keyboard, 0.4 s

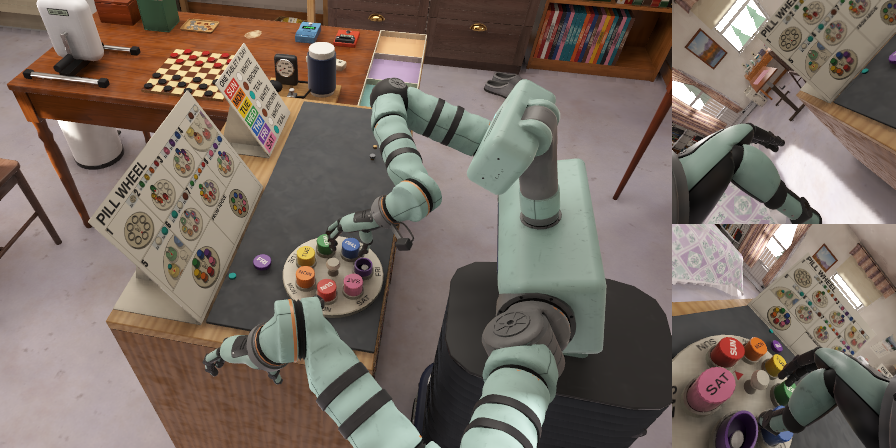R 32 800 709, -15 99 3, -97 -15 21, 45, tips 13 10 105, 18 68 105, 3 68 105. L -132 731 392, 0 100 1, 97 0 -23, 81, tips 13 11 103, 18 -87 105, 3 -89 105. Camera 881, 1 72 70, 100 -1 0

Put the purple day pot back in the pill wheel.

R> a5 r1 w2 e1 j1
